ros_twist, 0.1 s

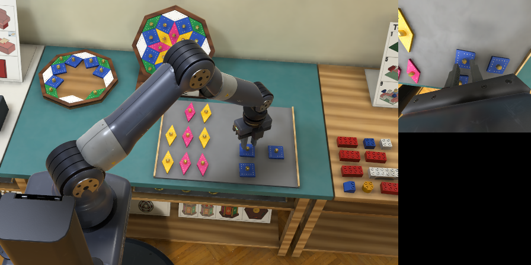R 376 -448 52, 0 0 -100, 45 -89 0, 26. Base. Camera -559 -291 1296, 61 0 -79, 5 -100 4

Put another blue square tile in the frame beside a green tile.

twist: {linear: {x: -0.004, y: 0.001, z: -0.056}, angular: {x: 0.00, y: 0.00, z: 0.00}}
gripper: {position: 0.026}
cmd_vel: {linear: {x: 0.000, y: 0.000}, angular: {z: 0.00}}
